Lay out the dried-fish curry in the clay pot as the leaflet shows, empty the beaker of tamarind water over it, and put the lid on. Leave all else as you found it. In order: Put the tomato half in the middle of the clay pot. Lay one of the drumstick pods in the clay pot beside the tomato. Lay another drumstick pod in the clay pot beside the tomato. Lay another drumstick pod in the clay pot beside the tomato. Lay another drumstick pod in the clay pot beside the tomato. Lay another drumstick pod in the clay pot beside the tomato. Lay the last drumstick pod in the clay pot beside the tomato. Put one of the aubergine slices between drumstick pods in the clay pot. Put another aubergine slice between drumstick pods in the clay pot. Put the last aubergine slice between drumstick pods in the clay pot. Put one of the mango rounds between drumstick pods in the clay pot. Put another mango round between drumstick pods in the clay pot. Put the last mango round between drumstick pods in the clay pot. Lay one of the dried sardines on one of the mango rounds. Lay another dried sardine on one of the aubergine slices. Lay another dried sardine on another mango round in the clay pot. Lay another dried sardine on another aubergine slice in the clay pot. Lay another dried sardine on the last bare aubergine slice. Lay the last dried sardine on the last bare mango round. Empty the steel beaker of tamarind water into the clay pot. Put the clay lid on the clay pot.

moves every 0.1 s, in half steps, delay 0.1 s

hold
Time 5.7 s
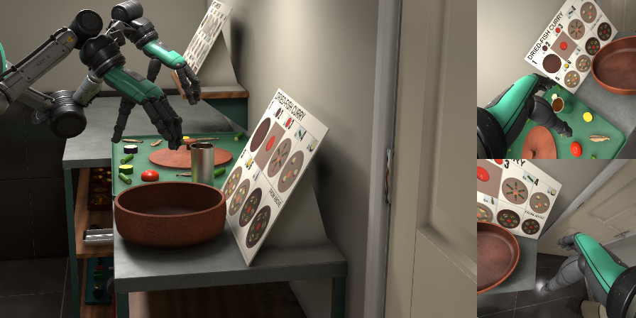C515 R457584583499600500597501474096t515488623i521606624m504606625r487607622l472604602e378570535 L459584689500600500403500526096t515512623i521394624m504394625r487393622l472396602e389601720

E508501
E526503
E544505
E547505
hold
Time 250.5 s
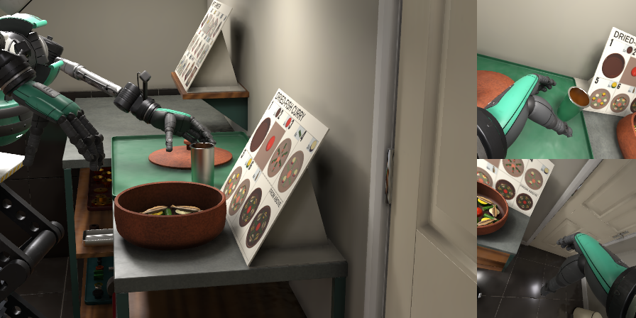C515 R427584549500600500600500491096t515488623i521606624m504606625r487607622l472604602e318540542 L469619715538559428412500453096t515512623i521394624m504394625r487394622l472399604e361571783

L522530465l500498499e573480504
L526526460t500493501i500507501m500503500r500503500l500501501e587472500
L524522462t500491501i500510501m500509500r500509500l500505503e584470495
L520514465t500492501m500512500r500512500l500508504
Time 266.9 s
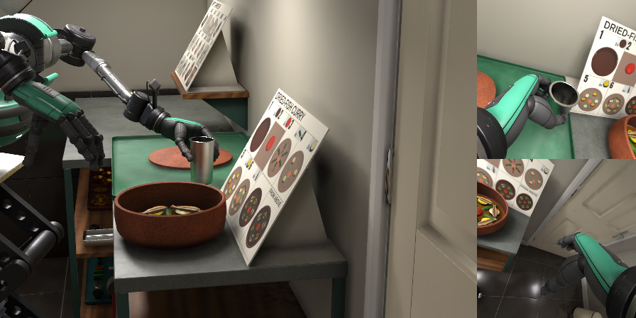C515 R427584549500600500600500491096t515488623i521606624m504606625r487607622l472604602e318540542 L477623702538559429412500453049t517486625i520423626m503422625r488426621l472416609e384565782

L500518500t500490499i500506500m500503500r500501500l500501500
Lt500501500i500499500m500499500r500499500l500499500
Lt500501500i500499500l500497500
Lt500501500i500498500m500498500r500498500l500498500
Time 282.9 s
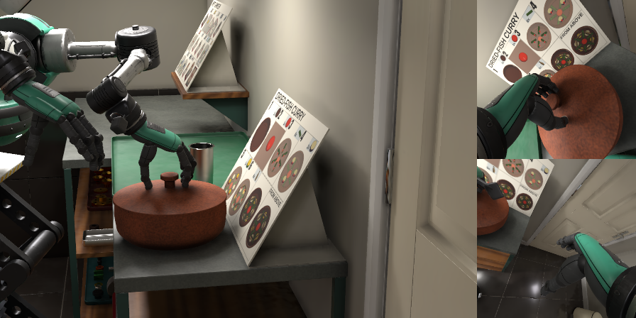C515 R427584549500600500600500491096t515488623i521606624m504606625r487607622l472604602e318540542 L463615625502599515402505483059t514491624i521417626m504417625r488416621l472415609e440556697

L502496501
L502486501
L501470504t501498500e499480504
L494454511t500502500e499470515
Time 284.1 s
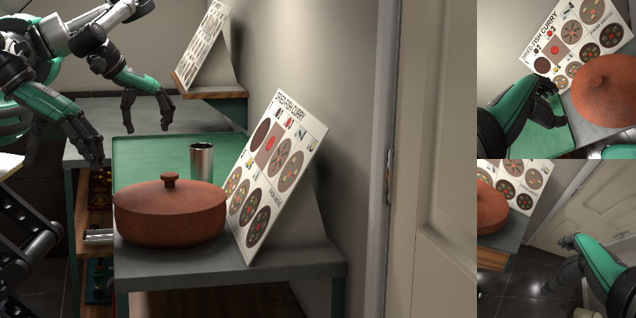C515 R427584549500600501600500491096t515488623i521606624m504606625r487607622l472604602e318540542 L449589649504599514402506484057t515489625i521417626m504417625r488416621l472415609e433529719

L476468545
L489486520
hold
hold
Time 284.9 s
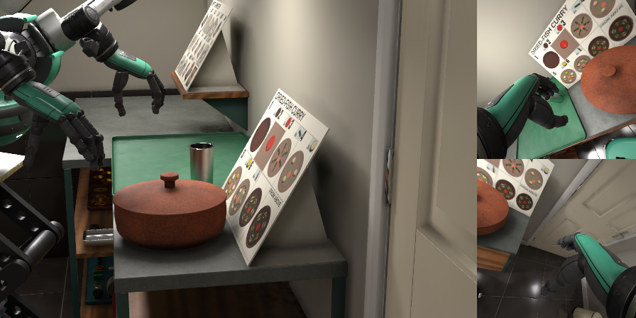C515 R427584549500600500600500491096t515488623i521606624m504606625r487607622l472604602e318540542 L445583657502599516402505483057t515489625i521417626m504417625r488416621l472415609e427522729

hold
hold
hold
hold
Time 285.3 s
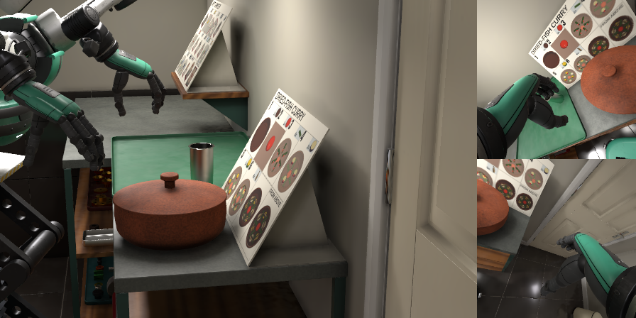C515 R427584549500600500600500491096t515488623i521606624m504606625r487607622l472604602e318540542 L445583657502599516402505483057t515489625i521417626m504417625r488416621l472415609e427522729

hold
hold
hold
hold
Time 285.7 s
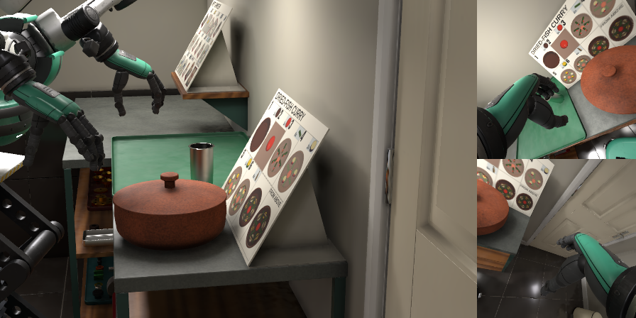C515 R427584549500600500600500491096t515488623i521606624m504606625r487607622l472604602e318540542 L445583657502599516402505483057t515489625i521417626m504417625r488416621l472415609e427522729

hold
hold
hold
hold
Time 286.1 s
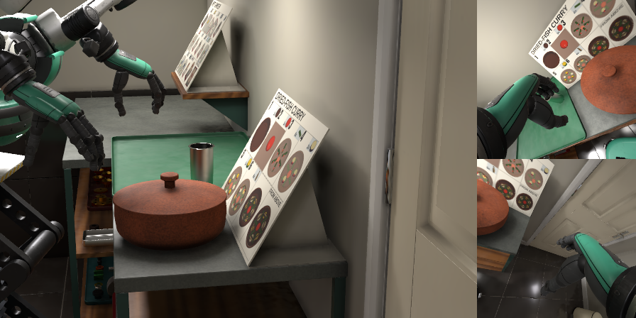C515 R427584549500600500600500491096t515488623i521606624m504606625r487607622l472604602e318540542 L445583657502599516402505483057t515489625i521417626m504417625r488416621l472415609e427522729

done
